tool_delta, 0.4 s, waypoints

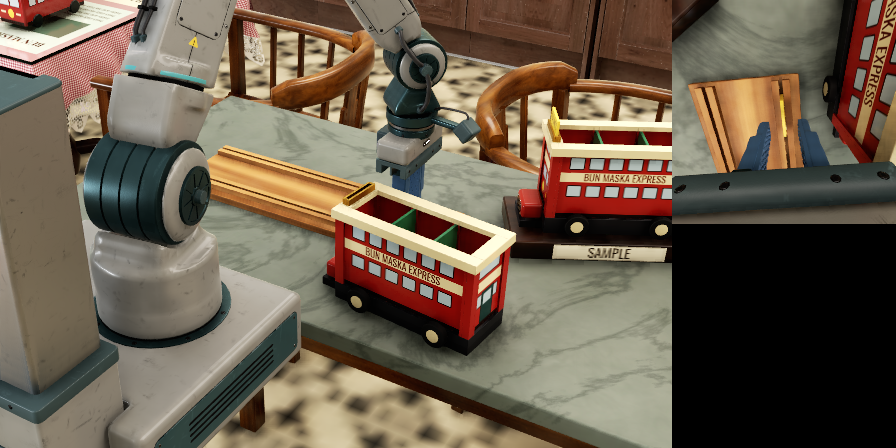R 105 697 1207, 0 100 0, -52 0 -86, 30. Base. Camera 774, 0 52 86, 100 -1 0

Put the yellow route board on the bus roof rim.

R500500539500500500500 B500500500
